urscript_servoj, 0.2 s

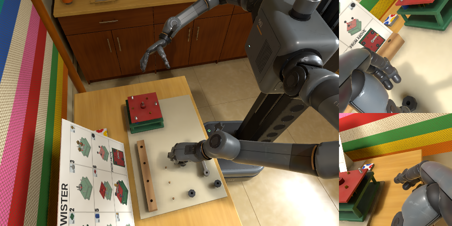R joints 20 71 -41 104 -65 23 -168, 526 -115 115, -9 80 -60, 100 9 -3, 96, tips 17 -13 122, 29 106 123, 6 107 125, -18 107 121. L joints 11 117 -54 137 14 -18 86, 425 326 71, 0 0 -100, -98 20 0, 40, tips 17 -19 123, 26 -76 124, 6 -75 125, -13 -40 67. Torso joints 629. Base. Camera 508 615 827, -4 -55 -84, -100 4 2
servoj([0.3558, 1.2344, -0.7240, 1.8174, -1.1266, 0.4057, -2.9405]) # right
rq_move(0) # right
set_thumb([0.017, -0.013, 0.122]) # right
set_index([0.029, 0.106, 0.123]) # right
set_middle([0.006, 0.107, 0.125]) # right
set_ring([-0.018, 0.107, 0.121]) # right
servoj([0.1880, 2.0453, -0.9476, 2.3957, 0.2404, -0.3195, 1.5056]) # left
rq_move(149) # left
set_thumb([0.017, -0.019, 0.123]) # left
set_index([0.026, -0.076, 0.124]) # left
set_middle([0.006, -0.075, 0.125]) # left
set_ring([-0.013, -0.040, 0.067]) # left
set_torso([0.629])
set_base([0.000, 0.000, 0.0000])

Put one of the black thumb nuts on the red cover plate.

servoj([0.3540, 1.2341, -0.7224, 1.8171, -1.1245, 0.4067, -2.9429]) # right
servoj([0.1848, 2.0272, -0.9580, 2.3865, 0.2157, -0.3259, 1.5148]) # left
rq_move(148) # left
set_ring([-0.013, -0.040, 0.066]) # left
set_base([0.000, 0.000, 0.0001])
